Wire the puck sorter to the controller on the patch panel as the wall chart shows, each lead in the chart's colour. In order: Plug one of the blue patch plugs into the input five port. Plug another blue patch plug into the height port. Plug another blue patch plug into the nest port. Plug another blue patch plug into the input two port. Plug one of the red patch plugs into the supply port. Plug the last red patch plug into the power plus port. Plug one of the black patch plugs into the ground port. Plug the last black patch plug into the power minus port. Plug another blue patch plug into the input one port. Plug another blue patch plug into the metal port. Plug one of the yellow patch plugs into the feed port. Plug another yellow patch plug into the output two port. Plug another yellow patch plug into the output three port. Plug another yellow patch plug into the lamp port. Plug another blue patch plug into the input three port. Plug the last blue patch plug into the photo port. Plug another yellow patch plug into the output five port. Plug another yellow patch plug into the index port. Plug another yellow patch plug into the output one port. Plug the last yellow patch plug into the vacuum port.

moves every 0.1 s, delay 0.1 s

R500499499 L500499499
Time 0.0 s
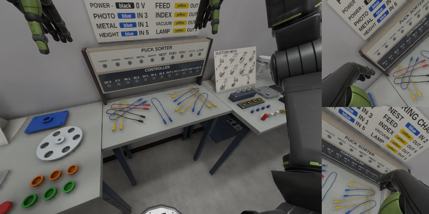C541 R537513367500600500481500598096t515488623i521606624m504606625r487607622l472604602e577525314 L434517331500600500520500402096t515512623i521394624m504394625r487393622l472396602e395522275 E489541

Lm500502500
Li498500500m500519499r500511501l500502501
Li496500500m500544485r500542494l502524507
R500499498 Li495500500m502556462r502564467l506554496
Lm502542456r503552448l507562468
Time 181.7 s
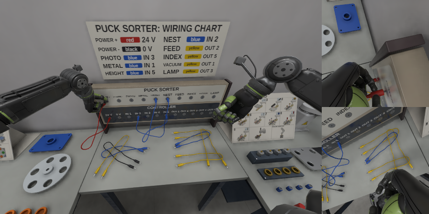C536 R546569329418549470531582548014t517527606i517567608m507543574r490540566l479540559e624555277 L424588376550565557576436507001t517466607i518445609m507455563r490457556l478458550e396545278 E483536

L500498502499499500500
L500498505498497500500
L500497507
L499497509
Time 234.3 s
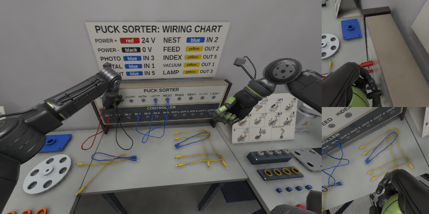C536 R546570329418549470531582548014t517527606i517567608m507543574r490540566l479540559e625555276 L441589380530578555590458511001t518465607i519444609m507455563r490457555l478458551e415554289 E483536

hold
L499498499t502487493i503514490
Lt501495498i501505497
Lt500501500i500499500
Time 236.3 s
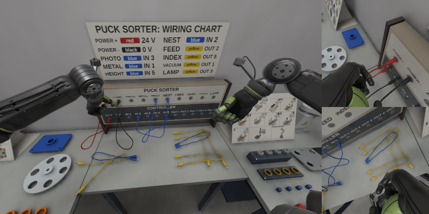C536 R546570329418549470531582548014t517527606i517567608m507543574r490540566l479540559e624555277 L441578350540580544591466478018t517476607i517430608m507457574r490460566l479461559e390551273 E483536

L506504441503540508500t500497499i500503499m500500499r500500499l500500499e462506457
L507506442504540508500t501500500i500501500m499500500r500501500l501500500
L507512447506540507500t500498499i500503499m500500499r500500499
L507522454507539506500t500501500i500500501m500500501r500500501l500500501
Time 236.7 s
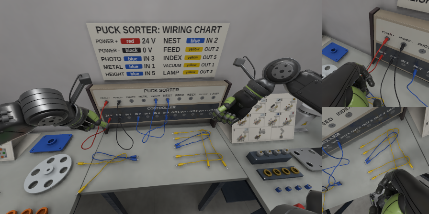C536 R546570329418549470531582548014t517527606i517567608m507543574r490540566l479540559e625555277 L445582326550583524567480429016t517475606i517431607m506457574r490460566l479461559e376555254 E483536

L508536464507539505500t500498499i500503499m500500499r500499500l500501500
L510550473508538503500t500500501i500500501m500500501r500500501
L511560480508536502500t500498500i500503499m500500499r500500499l500500499e491524467
L511564484508533501500t500501500i500500501m500500501r500500501l500499500
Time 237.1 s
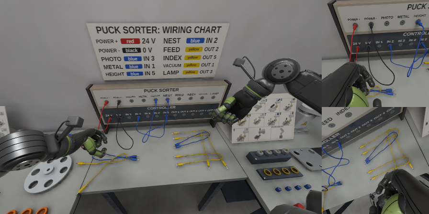C536 R546570330418549470531582548014t517527606i517567608m507543574r490540566l479540559e625555278 L449602313552585504521492402014t517474606i517433608m506457574r490460566l479461559e370566238 E483536

L510564491507527500500t500499500r499500500
L509564497505520499500i500499500r500500501l500500501
L509562506503511499500
L508558515502504500500
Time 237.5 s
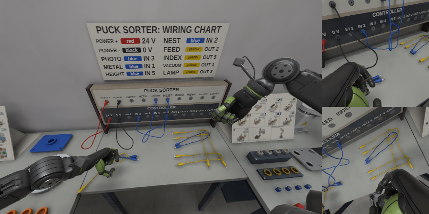C536 R546570330418549470531582548014t517527606i517567608m507543574r490540566l479540559e625555278 L453629312553585494490499400013t517473606i517433608m506457575r490460566l478461560e371577237 E483536

L507545523501501500500t500501500
L506531528
L504518531e514507528
L503509529
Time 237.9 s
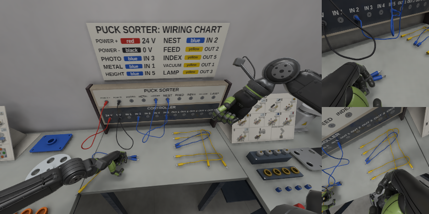C536 R546570329418549470531582548014t517527606i517567608m507543574r490540566l479540559e625555277 L456644323553585494489500401014t517473606i517433608m506457575r490460567l478461560e377584247 E483536

L502503523
L501502514
L499501506
hold
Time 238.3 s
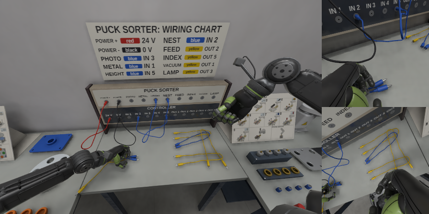C536 R546570329418549470531582548014t517527606i517567608m507543574r490540566l479540559e624555277 L456645330553585494489500401014t517473606i517433608m506457575r490460567l478461560e380584253 E483536

hold
hold
L508502501500500503500t501498500
L516505503501500507500t501496499i501503499m500500499r500500499l501500499
L522507503501500509500t500496500i500504500l501500500
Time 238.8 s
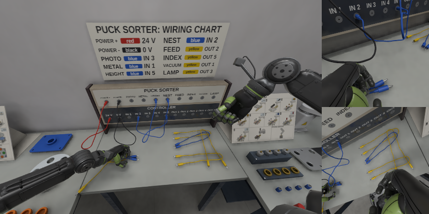C536 R546570329418549470531582548014t517527606i517567608m507543574r490540566l479540559e625555277 L459646331550586494489500401013t517473606i517433608m506457575r490460567l478461560e383586255 E483536

L523507503501500510500t500496500i500505500
L520508502501500508500i500504501
L514509501501500506500i500504500m500500501
L506510500t500498500
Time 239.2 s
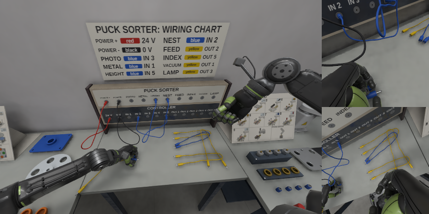C536 R546570329418549470531582548014t517527606i517567608m507543574r490540566l479540559e624555277 L467650333539592495489500401006t517468606i518438608m506457574r490460566l479461560e389591261 E483536

L501508499t500498500i500502500
L499505498t501498499i501504499m500500499
Lt501494497i502508497m500500497r500500497l500500498
Lt501490495i502511495l500500497
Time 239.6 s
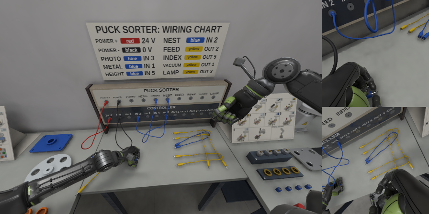C536 R546570329418549470531582548014t517527606i517567608m507543574r490540566l479540559e624555278 L468653333537593496489500401002t518466606i519442607m506457574r490460566l479461560e390593261 E483536

Lt501492496i501508496m500500497r500500497l501500497
Lt501490495i501509495m500500497r500500497l501500497
Lt501489494i502510495m500500497r500500497
Lt501488494i502511495m500500497r500500497l500500498
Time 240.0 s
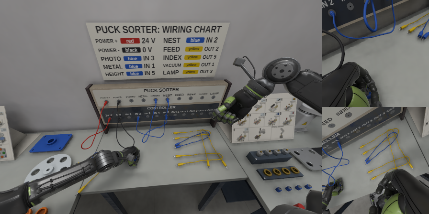C536 R546570329418549470531582548014t517527606i517567608m507543574r490540566l479540559e624555277 L468653333537593496489500401000t518460603i520449604m506457570r490460562l479461556e390593261 E483536

Lt501487493i501512494m500500497r500500497l500500498
Lt502486492i502512493m500500497l500500498
Li503513492m500500497r500499498l500499498
R499499499 Lt502485491m500500497
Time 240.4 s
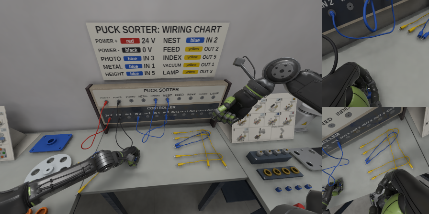C536 R546570329418549470531582548014t517527606i517567608m507543574r490540566l479540559e624555278 L468653333537593496489500401000t518459605i520449606m506457566r491460558l479461553e390593261 E483536

L498501499m500499498r499499499l500499499
L498499499i503514492r499499499l500499499
L498497499i503514491m500499499
L498492499t502484490m500499499r500499499l500499499
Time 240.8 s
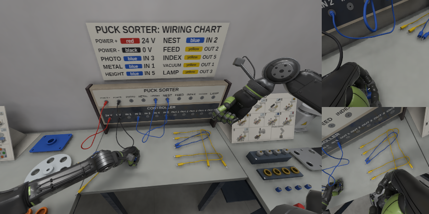C536 R546570329418549470531582548014t517527606i517567608m507543574r490540566l479540559e624555278 L468653333537593496489500401000t518460605i520450606m507456564r490459557l478459552e390592261 E483536

L497487498i503514490r500499499
L496486494t502483489r500498499e493489499
L495487489e492492495
L493491482i503515490e489496488
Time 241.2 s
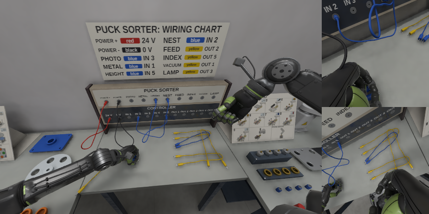C536 R546570329418549470531582548014t517527606i517567608m507543574r490540566l479540559e624555277 L467648332537593496489500401000t518459606i520450607m507455563r490457556l478458551e387589260 E483536

L491496474e487499482
L490499471e486499479
L491500472t502482489i503515489e487498480
L493504477e491501483
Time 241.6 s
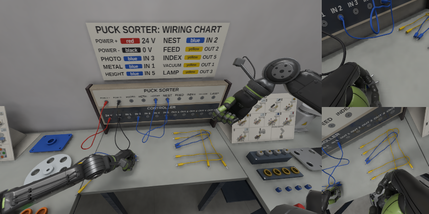C536 R546570329418549470531582548014t517527606i517567608m507543574r490540566l479540559e624555277 L463647321537593496489500401000t518460606i520450607m507455563r490457556l478458551e382589252 E483536

L495507484
L497510492
L499511497t502483489i503515489
L500508499t502489492i502509493m500501503r500501502l500501501
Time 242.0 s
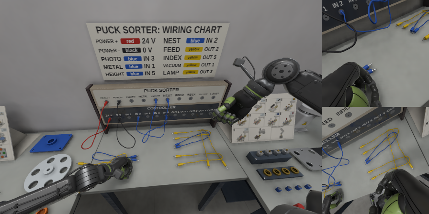C536 R546570330418549470531582548014t517527606i517567608m507543574r490540566l479540559e624555277 L462651316537593496489500401000t518459606i520450607m507455563r490457556l478458551e381591248 E483536

Lt501500499i500498498m500501506r500501504l500501503
Lt500508500i499490500m500501509r500503507l501502507
Lt500509501i499489501m500500505r500502508
hold
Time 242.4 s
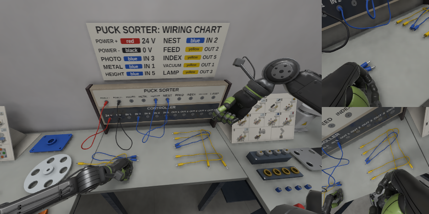C536 R546570329418549470531582548014t517527606i517567608m507543574r490540566l479540559e624555277 L462652316537593496489500401000t518462606i519444607m507457570r490459561l478460556e381591248 E483536

Lm500500502r500500502l500500502
Lt500501500m500500504r500500501l500500502
L499498499r500500501
L499493499
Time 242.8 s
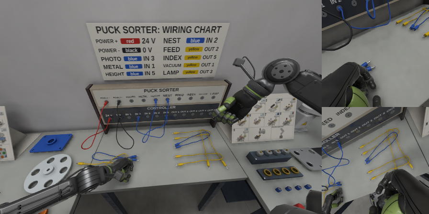C536 R546570329418549470531582548014t517527606i517567608m507543574r490540566l479540559e624555277 L462652316537593496489500401006t518468607i518438608m507456573r490460565l479461559e381591248 E483536

L496488499500500499500t500503500i499497500
L487487499500500494500
L477488498499500490500t500505501i499496500
L472491498499500489500t500504500
